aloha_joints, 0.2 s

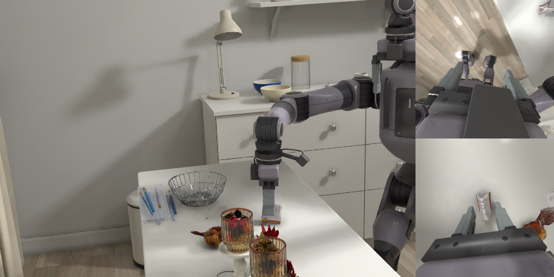R joints 90 24 -88 42 -93 90 -101, 614 -285 42, 2 -1 -100, 87 49 1, 44. L joints 144 -8 -118 56 -28 98 -126, 402 -29 328, 0 0 -100, 0 -100 0, 94. Torso joints 216. Camera 1709 362 572, -77 -58 -26, -59 80 -6
[2.521, -0.135, -2.066, 0.978, -0.483, 1.713, -2.204, 1.00, 1.565, 0.417, -1.528, 0.735, -1.624, 1.578, -1.766, 0.47, 0.216]

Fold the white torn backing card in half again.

[2.521, -0.135, -2.066, 0.978, -0.483, 1.712, -2.204, 1.00, 1.577, 0.411, -1.527, 0.711, -1.622, 1.590, -1.784, 0.22, 0.216]
